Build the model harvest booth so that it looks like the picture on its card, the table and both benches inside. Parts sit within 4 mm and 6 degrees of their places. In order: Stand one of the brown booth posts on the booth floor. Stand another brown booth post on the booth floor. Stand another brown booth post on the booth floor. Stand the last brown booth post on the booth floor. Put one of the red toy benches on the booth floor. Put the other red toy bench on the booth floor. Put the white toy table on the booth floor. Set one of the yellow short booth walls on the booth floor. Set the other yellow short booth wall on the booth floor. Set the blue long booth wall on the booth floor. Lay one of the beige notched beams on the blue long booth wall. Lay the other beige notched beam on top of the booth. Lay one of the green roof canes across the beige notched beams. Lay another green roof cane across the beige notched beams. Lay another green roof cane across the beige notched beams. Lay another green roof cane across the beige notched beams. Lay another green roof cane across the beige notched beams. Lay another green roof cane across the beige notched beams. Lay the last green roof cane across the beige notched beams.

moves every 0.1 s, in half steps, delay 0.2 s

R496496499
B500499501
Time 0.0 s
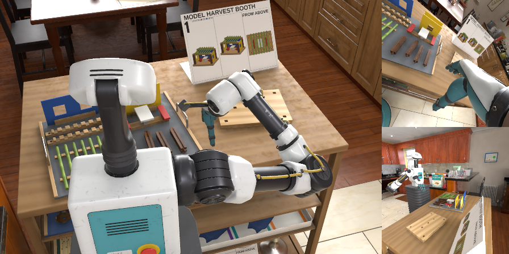C539 R510715510500600500486500599096t515488623i521606624m504606625r487607622l472604602e572706452

B499497504
B497494508
B496491512
B495487516
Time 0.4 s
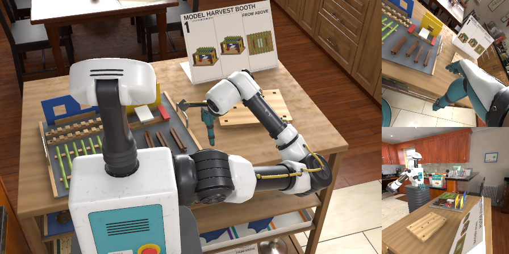C539 R510715511500600500485500599096t515488623i521606624m504606625r487607622l472604602e573706453

B493484521
B492482525
B492479528
B491476531
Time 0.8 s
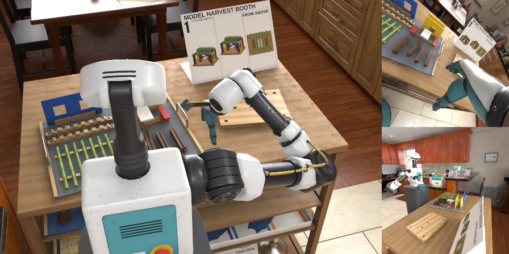C539 R511715512500600500479500598096t515488623i521606624m504606625r487607622l472604602e577706458

B489474534
B488471538
B488469541
R498498499 B487466544
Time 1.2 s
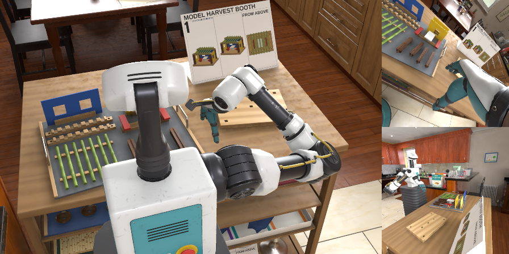C539 R511715514500600500467500594096t515488623i521606624m504606625r487607622l472604602e583706467

B486464546
B486463549
B486462550
B484459553
